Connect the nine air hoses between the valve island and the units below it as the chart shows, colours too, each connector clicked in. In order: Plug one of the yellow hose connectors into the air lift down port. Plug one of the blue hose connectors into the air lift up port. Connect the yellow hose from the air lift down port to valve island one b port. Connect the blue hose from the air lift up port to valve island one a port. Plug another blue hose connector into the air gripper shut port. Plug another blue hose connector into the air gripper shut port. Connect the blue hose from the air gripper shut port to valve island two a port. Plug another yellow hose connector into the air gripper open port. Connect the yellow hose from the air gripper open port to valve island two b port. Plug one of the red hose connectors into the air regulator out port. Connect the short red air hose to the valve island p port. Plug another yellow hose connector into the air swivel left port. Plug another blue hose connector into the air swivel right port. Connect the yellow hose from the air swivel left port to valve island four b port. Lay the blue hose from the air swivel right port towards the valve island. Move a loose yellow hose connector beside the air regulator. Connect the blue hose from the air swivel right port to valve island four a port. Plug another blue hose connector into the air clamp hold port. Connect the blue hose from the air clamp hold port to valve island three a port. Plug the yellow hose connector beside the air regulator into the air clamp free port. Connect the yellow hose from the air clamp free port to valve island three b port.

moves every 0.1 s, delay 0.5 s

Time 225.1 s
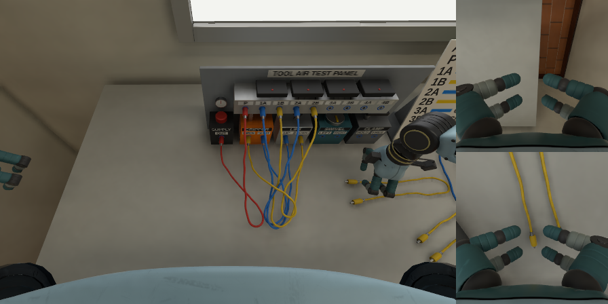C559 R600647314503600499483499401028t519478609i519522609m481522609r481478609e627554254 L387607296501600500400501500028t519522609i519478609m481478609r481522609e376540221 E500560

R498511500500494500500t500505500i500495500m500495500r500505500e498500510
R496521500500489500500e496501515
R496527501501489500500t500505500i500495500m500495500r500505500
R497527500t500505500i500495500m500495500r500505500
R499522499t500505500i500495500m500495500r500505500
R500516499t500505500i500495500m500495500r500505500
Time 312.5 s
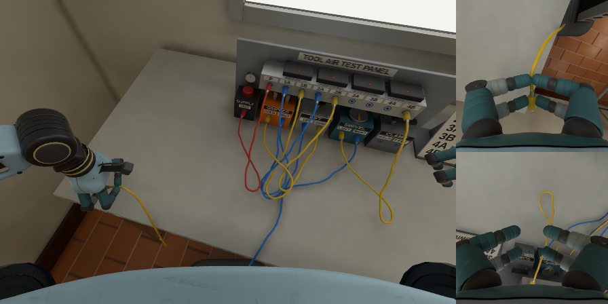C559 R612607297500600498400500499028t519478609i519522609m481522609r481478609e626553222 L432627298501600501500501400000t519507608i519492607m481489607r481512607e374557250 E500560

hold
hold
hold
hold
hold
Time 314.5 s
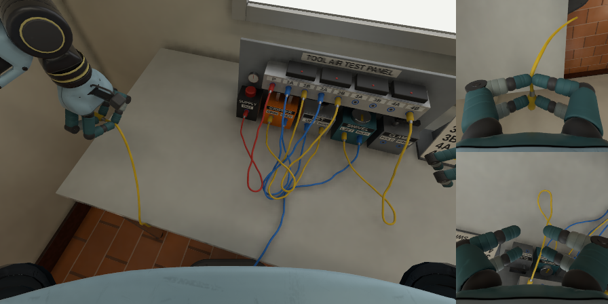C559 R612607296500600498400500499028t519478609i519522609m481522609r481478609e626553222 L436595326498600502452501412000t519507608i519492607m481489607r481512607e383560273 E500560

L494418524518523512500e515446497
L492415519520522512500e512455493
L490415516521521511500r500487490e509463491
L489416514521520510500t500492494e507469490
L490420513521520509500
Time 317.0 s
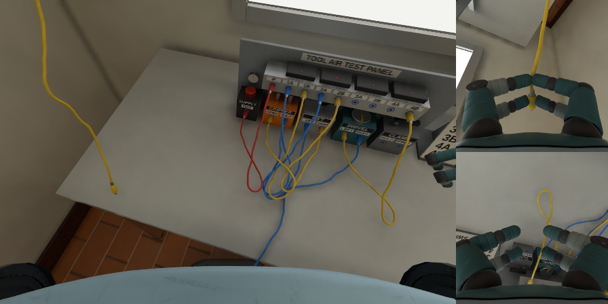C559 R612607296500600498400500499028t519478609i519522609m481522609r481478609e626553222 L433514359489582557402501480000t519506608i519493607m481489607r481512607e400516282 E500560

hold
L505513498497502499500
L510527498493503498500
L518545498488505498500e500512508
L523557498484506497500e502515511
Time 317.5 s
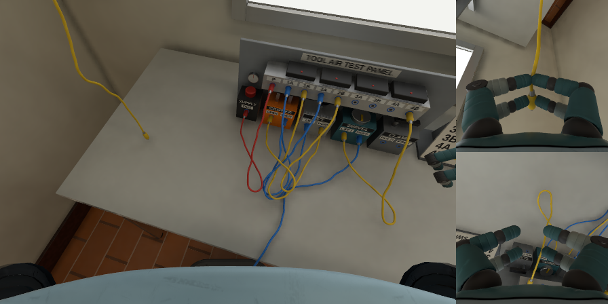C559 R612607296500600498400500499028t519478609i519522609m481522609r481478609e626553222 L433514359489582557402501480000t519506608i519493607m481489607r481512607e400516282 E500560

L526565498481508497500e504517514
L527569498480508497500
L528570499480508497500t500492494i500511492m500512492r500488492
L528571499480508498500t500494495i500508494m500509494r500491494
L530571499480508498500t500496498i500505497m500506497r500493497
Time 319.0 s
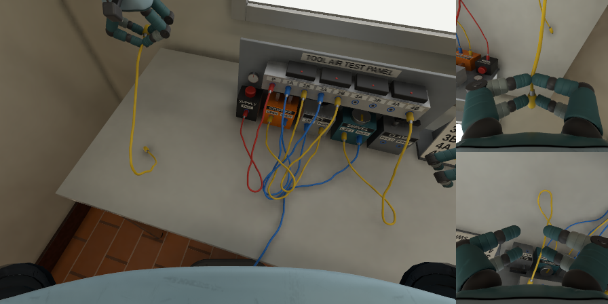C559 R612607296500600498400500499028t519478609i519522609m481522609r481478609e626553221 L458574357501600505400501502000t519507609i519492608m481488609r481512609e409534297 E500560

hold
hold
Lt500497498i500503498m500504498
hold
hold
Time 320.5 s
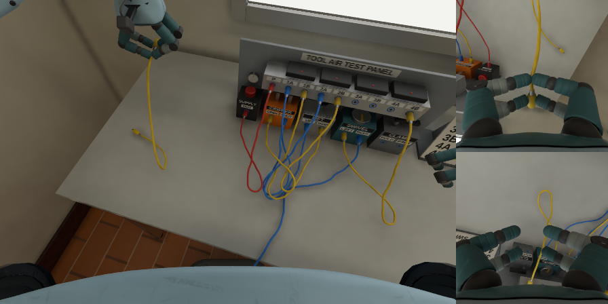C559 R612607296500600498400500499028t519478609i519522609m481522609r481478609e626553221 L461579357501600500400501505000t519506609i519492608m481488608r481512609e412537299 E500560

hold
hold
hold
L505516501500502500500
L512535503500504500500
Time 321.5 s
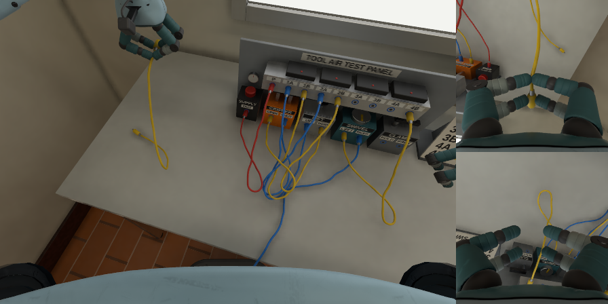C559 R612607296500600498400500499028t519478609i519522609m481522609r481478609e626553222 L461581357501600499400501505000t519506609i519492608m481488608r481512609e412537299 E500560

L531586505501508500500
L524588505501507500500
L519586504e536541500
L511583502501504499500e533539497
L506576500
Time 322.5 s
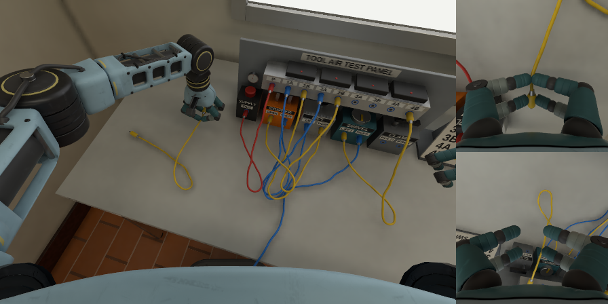C559 R612607296500600498400500499028t519478609i519522609m481522609r481478609e626553221 L481640362501600498403501524000t519506609i519492608m481488608r481512609e433563305 E500560

L499501499
hold
hold
hold
hold
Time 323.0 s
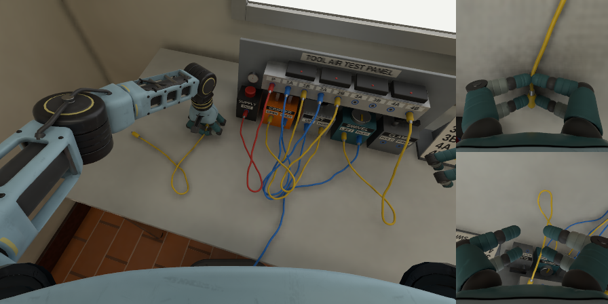C559 R612607296500600498400500499028t519478609i519522609m481522609r481478609e626553221 L481655361501600499403501524000t519506609i519492608m481488608r481512609e440572303 E500560

L498499499
hold
hold
hold
L498498499
L498495498t500502499i500499499m500501499r500499498
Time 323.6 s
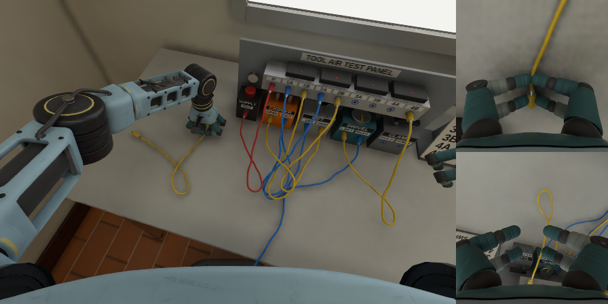C559 R612607296500600498400500499028t519478609i519522609m481522609r481478609e626553221 L481656361501600499403501524000t519506609i519492608m481488608r481512609e440572303 E500560

L498484498t500510500i500492500m500495500r500505499
L497472496t500515500i500487501m500491501r500509500
L488459491t500514500i500487501m500490500r500510500
L476451485500499500500t500508500r500507501e453472501
L460451474500498500500m500497500e435469493
L447455464m500499500e426470484
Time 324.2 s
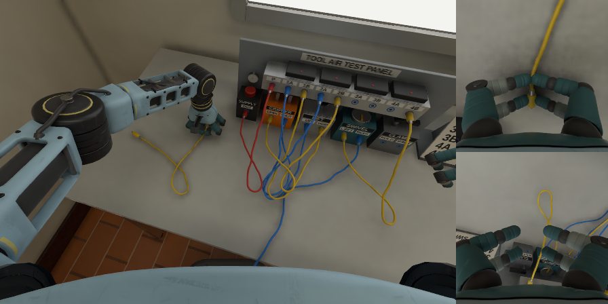C559 R612607296500600498400500499028t519478609i519522609m481522609r481478609e626553221 L481655361501600499403501524000t519507609i519492608m481488608r481512609e440572303 E500560

L437463455499497500500e420475472
L431469450e422478463
L428473448498497500500
L428475448498497500500
L428477449498496500500
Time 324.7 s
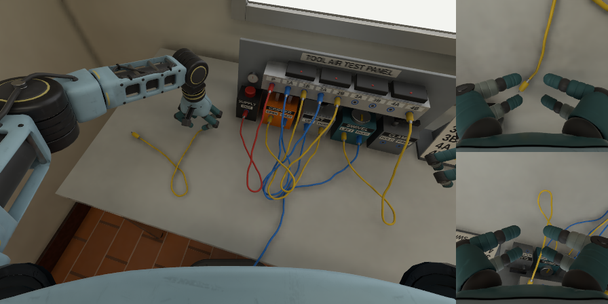C559 R612607296500600498400500499028t519478609i519522609m481522609r481478609e625553221 L476641358501600500403501524028t519522609i519478609m481478609r481522609e426564303 E500560

L429478450498496500500
L429478450498496500500
L429477449498495500500
L429477448498495500500
L430477448499494500500
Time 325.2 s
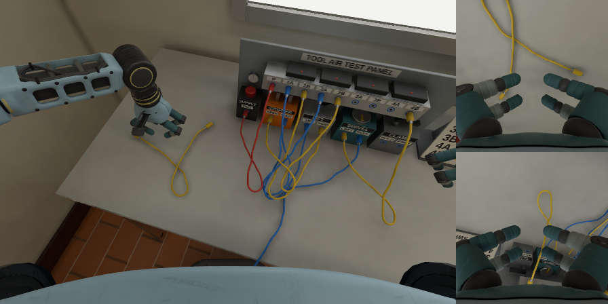C559 R612607296500600498400500499028t519478609i519522609m481522609r481478609e626553221 L451629341501600501402501520028t519522609i519478609m481478609r481522609e396556290 E500560

L430476449499493501500
L430475450499493501500
L431475452499492501500e499499423
L435476455499492500500e505501431
L444479462498493500500e507505446
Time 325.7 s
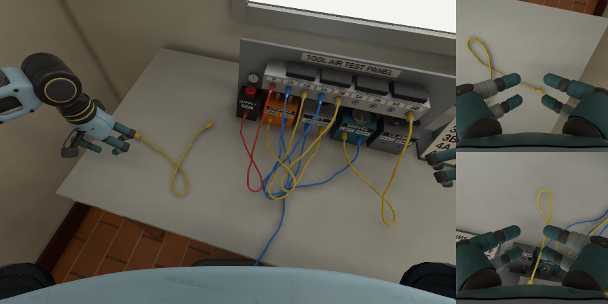C559 R612607296500600498400500499028t519478609i519522609m481522609r481478609e626553222 L424620322502600501401502515028t519522609i519478609m481478609r481522609e377552263 E500560

L456483470499494500500e507503459
L472489481e505502475
Le503500487
L493498495499499501500
hold
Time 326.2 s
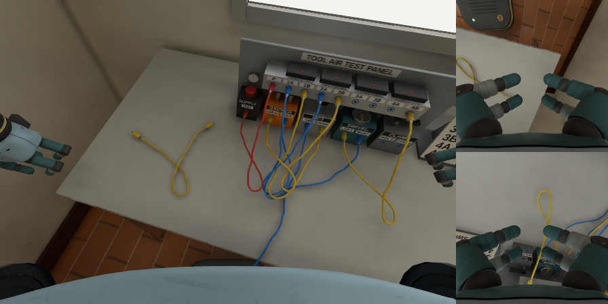C559 R612607297500600498400500499028t519478609i519522609m481522609r481478609e626553222 L398611304502600501400502505028t519522609i519478609m481478609r481522609e373550232 E500560

hold
hold
B500499500
B496493498
B489481493
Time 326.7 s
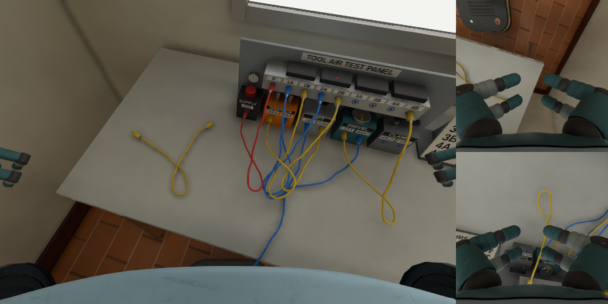C559 R612607297500600498400500499028t519478609i519522609m481522609r481478609e626553222 L387607297502600500400502500028t519522609i519478609m481478609r481522609e375551221 E500560

L503498498 B482468488
B476457485
B471449483
B469446481
B471448482
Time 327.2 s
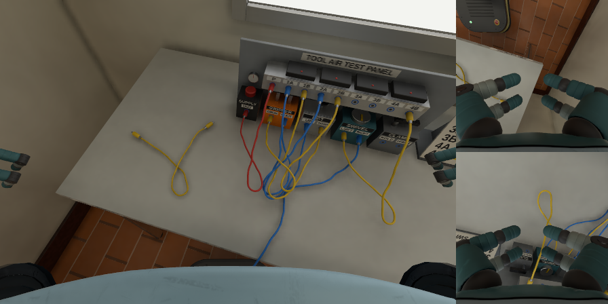C559 R613606297500600498400500499028t519478609i519522609m481522609r481478609e627553222 L387607296501600500400501500028t519522609i519478609m481478609r481522609e376551221 E500560

B475455484
B480464488
B487477491
B494490496
hold
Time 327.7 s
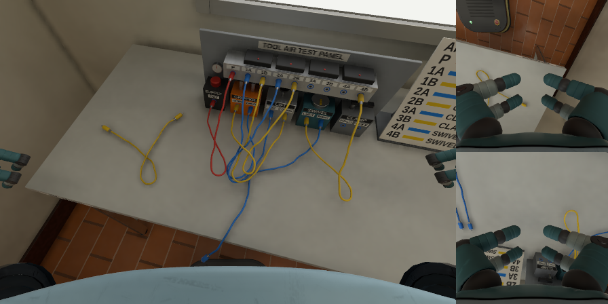C559 R613607296500600498400500499028t519478609i519522609m481522609r481478609e626553222 L387606296501600500400501500028t519522609i519478609m481478609r481522609e375551221 E500560

hold
hold
hold
hold
hold
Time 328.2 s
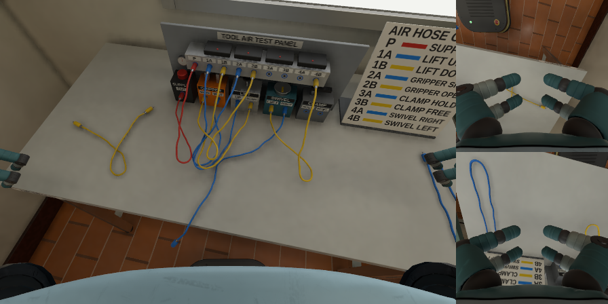C559 R611607297499600499400499499028t519478609i519522609m481522609r481478609e624553223 L386606297501600500400501500028t519522609i519478609m481478609r481522609e373551222 E500560

hold
hold
R482505503500504500500t500505500i500495500m500495500r500505500
R464510506500509500500
R442517508500514500500t500505500m500495500r500505500
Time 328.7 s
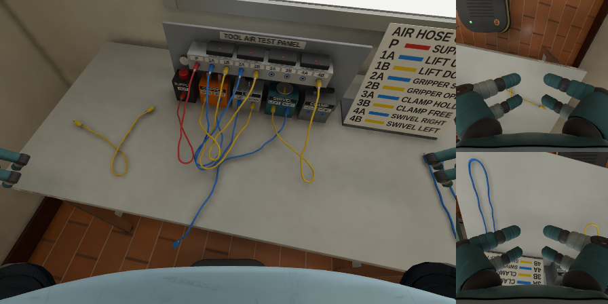C559 R612607297500600498400500499028t519478609i519522609m481522609r481478609e626553222 L387607297501600500400501500028t519522609i519478609m481478609r481522609e375551221 E500560

R427521509500518500500t500505500i500495500m500495500r500505500
R417523507500520501500t500505500i500495500m500495500r500505500
R412522505500521501500t500505500m500495500r500505500
R410522502501521501500t500505500i500495500m500495500r500505500
R410521500501522501500t500504500i500495500m500495500r500505500
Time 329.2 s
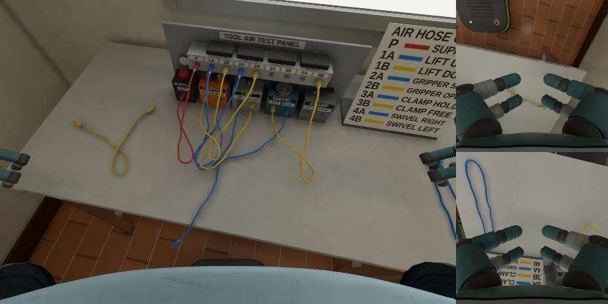C559 R609608298500600498400500502022t519481609i519519609m481519609r481481609e627552224 L387607297501600500400501500028t519522609i519478609m481478609r481522609e375551221 E500560

R410520498501522502500t500502499i500498499m500498498r500502499e480503585
R409519496501522502500t500504497i500493496m500493495r500507496e468503590
R410519494500521502500t500501500i500499500m500499500r500501500
R410520493500521501500t500500501i500499501
R410521492500522501500
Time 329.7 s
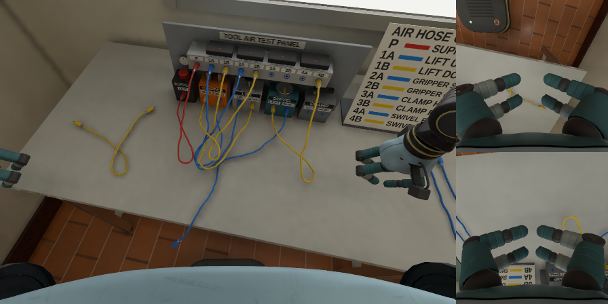C559 R579616301501600498404501527009t519488609i519513609m481513609r481487609e628551244 L387607297501600500400501500028t519522609i519478609m481478609r481522609e375551221 E500560

R409521492501522502500
R409521492501522502500e419523560
R409520491501522502500
R409520489501522502500
R409520488501522502500
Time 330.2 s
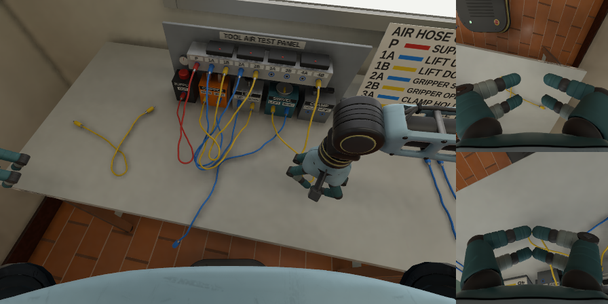C559 R545624300500600498415501553001t519492608i519508608m481508608r481492608e616553278 L387607296501600500400501500028t519522609i519478609m481478609r481522609e375551221 E500560

R410520486501521502500
R412520485501521502500e412524505
R415521485501521502500
R421522486501520502500
R436524489501516502500
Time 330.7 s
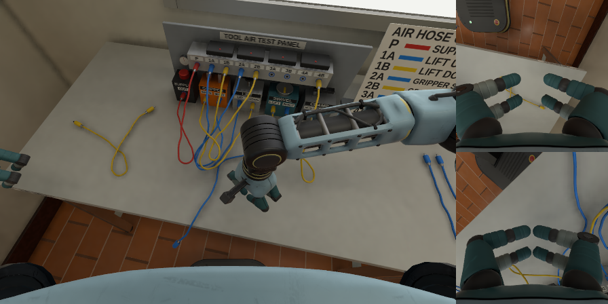C559 R511632298500600498434501575002t519491609i519509609m481509609r481491609e586562301 L387607296501600500400501500028t519522609i519478609m481478609r481522609e376551221 E500560

R452524491501512502500
R472519494
R486511497
R495505499501502501500
hold
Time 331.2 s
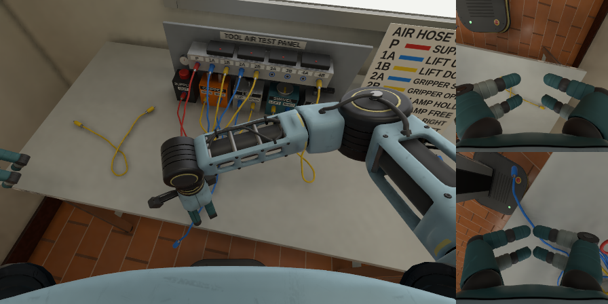C559 R478640293500600499457501590002t519491609i519509609m481509609r481491609e553572303 L387607296501600500400501500028t519522609i519478609m481478609r481522609e376551221 E500560

hold
hold
R501510499
R501520500
R502526500
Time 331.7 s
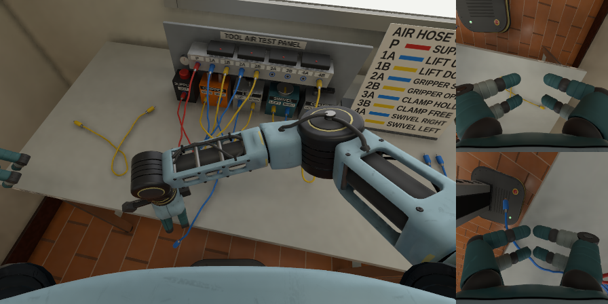C559 R466647292499600499467500594002t519491609i519509609m481509609r481491609e541576299 L387607296501600500400501500028t519522609i519478609m481478609r481522609e376551221 E500560

R502525500
R502520500
R503514499
R509508498500499501500
R518504496500498501500e514499505
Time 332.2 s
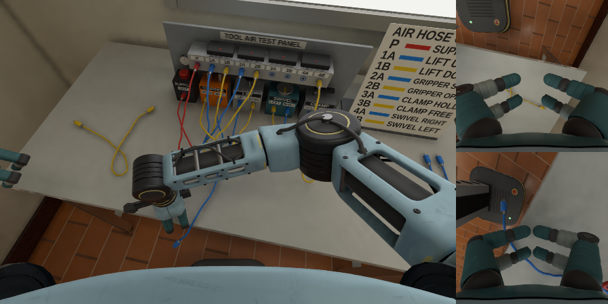C559 R466651292499600499468500595002t519491609i519509609m481509609r481491609e541577299 L387607296501600500400501500028t519522609i519478609m481478609r481522609e376551221 E500560

R530502493500497500500e525498508
R540502491500496500500e533496510
R546502489500496500500m500501501r500499501e538496509
R549502487500495500500t500499501i500501501e541495508
R551502488500495499500
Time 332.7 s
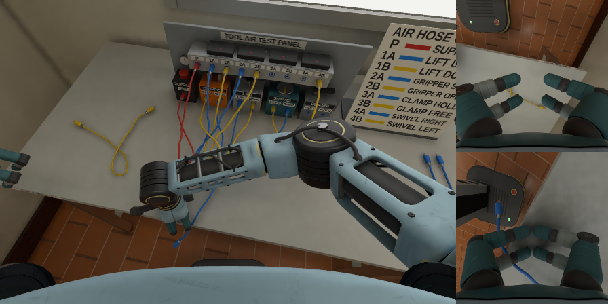C559 R467657292498600499467500594002t519491609i519509609m481509609r481491609e541581297 L387607296501600500400501500028t519522609i519478609m481478609r481522609e376551221 E500560

R552501489500494499500r500499502
R554501491499494499500t500498502m500502502
R555502492499493499500i500501502
R554502493499493499500e545489499
R554503495500492499500r500498502e544487497
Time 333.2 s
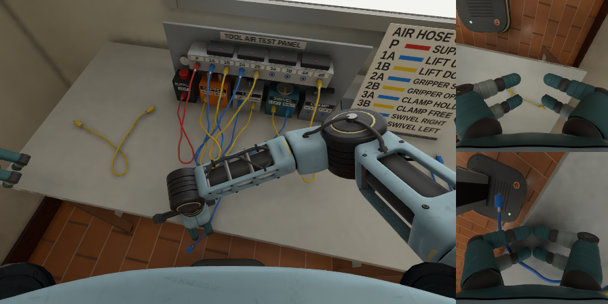C559 R481657289497600500462499593001t519492608i519509608m481509608r481491608e553579301 L387607296501600500400501500028t519522609i519478609m481478609r481522609e376551221 E500560

R555503497500492499500e545484495
R556503499500491499500
R557503501499490499500
R556503503499489499500
R555503505499489499500
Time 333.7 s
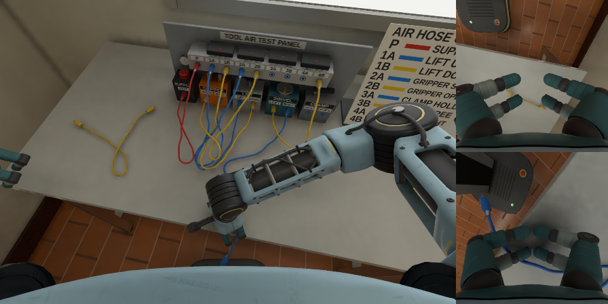C559 R500657286498600500454499589002t519491609i519509609m481509609r481491609e570576302 L387607296501600500400501500028t519522609i519478609m481478609r481522609e376551221 E500560

R554502507500488499500m500501502
R553503508500488500500
R552503510500487500500e543488470
R551503511500487499500r500498502e542494465
R550504512500487499500e539496463
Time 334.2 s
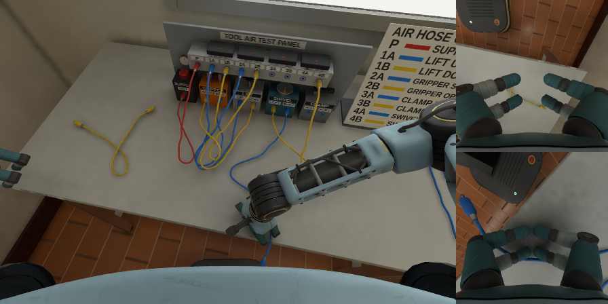C559 R520657286498600499443499582002t519491609i519509609m481509609r481491609e588570299 L387607297501600500400501500028t519522609i519478609m481478609r481522609e376551221 E500560

R546503512500488499500i500501501r500497502e533494466
R540503511500490499500e526496470
R528503509500493499500
hold
R509503503500498500500
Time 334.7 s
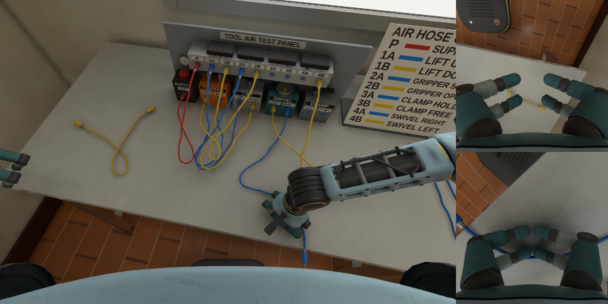C559 R539657290498600499431499572002t519491609i519509609m481509609r481491609e605563289 L387607297501600500400501500028t519522609i519478609m481478609r481522609e376551221 E500560

hold
Rr500499502
hold
R504503501
R509503502
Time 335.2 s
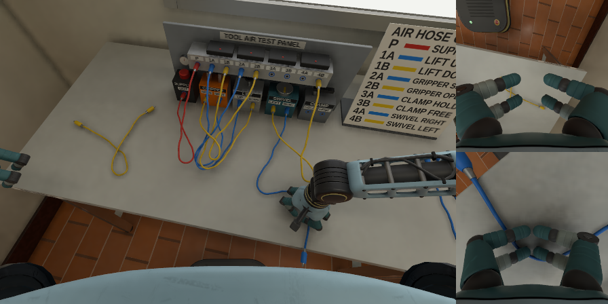C559 R550657293499600499423500564002t519491609i519509609m481509609r481490609e615562279 L387607297501600500400501500028t519522609i519478609m481478609r481522609e376551221 E500560

R515504503
R525504504
R534504504e517497472
R540503506m500501501e518496468
R542503506
R539503506i500501500
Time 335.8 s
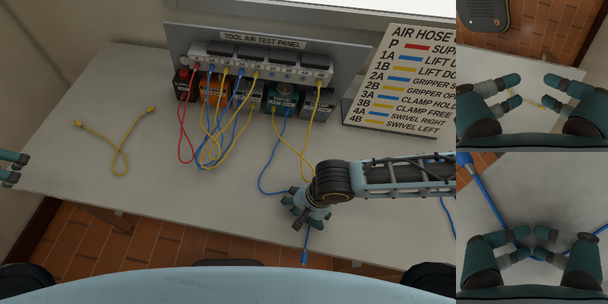C559 R551657293499600499423499564002t519491609i519509609m481509609r481490609e616562278 L387607297501600500400501500028t519522609i519478609m481478609r481522609e376551221 E500560

R534504504
R524504502
Rt500498501r500498502
hold
hold
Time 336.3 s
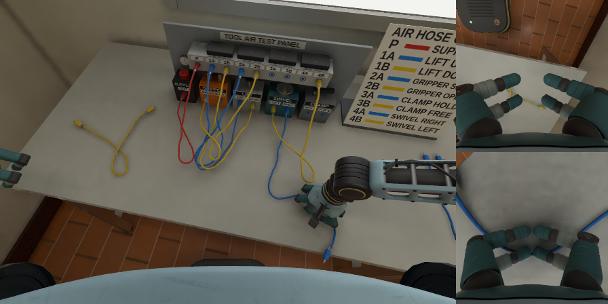C559 R562657295498600499423499563002t519491609i519509609m481509609r481491609e622560268 L387607297501600500400501500028t519522609i519478609m481478609r481522609e376551221 E500560

Ri500500501
hold
R503503499t500492501i500506501m500507501r500491502
R503502499t500485500i500515500m500516501r500482501
R502499499t500483500i500517500m500518500r500480500
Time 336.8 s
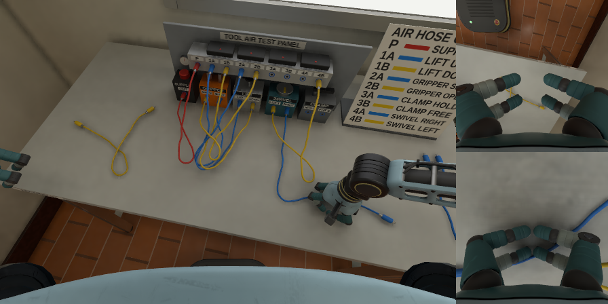C559 R570657296498600499423499563003t519491609i519510609m481509609r481491609e624559262 L387607297501600500400501500028t519522609i519478609m481478609r481522609e376551221 E500560

R501487499500503500500t500485500i500516500m500517500r500481500
R501474498500506500500t500490500i500511500m500512500r500487500
R504460499500515500500t500499500i500501500m500502500r500497500
R509455498500524500500t500502500i500498500m500498500r500501500
R518461497499533501500r500502500
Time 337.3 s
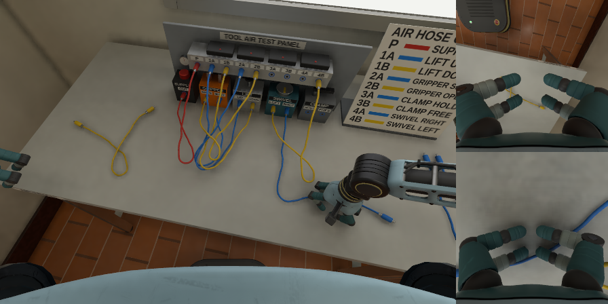C559 R570657296499600499423500563018t519482609i519516609m481516609r481484609e624558262 L387607297501600500400501500028t519522609i519478609m481478609r481522609e375551221 E500560

R526473494499540501500i500497500m500497500r500503500
R534485493499543501500
R539495490499545500500t500501500
R541501490500545500500
R541504491500545500500e499498464
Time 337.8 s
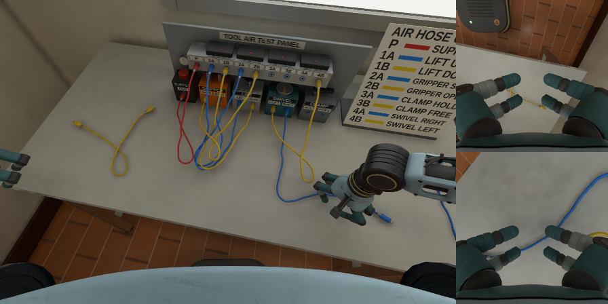C559 R572646296498600499434499575032t519476609i519524609m481524609r481475609e626556256 L387607296501600500400501500028t519522609i519478609m481478609r481522609e375551221 E500560

R540505493500545500500e499500468
R538506494500545500500
R534508496500543500500
R530510497500539500500
R523513498500531500500
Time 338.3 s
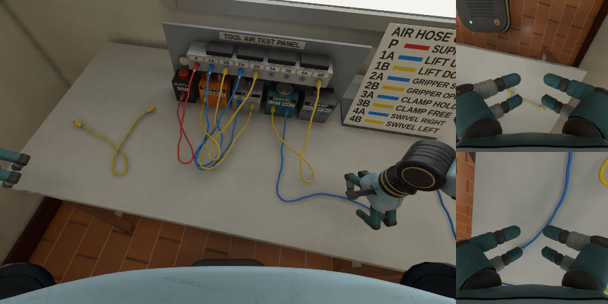C559 R585641294497600500485500599028t519478609i519522609m481522609r481478609e628553241 L387607297501600500400501500028t519522609i519478609m481478609r481522609e375551221 E500560

R517516499500523500500
R510513499500514500500
R505509499
hold
hold
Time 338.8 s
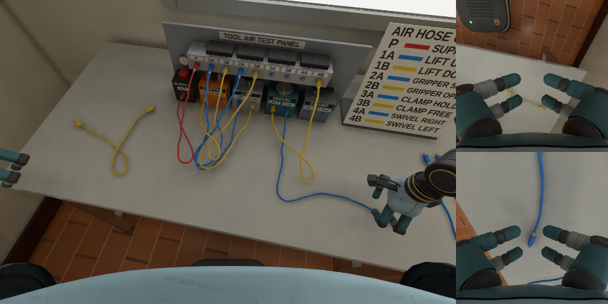C559 R598644293497600501540500592028t519478609i519522609m481522609r481478609e628552231 L387607297501600500400501500028t519522609i519478609m481478609r481522609e375551221 E500560

hold
hold
R498510500500504499500t500504500i500495500m500495500r500505500
R496521501500507499500
R495527501500507499500t500504500
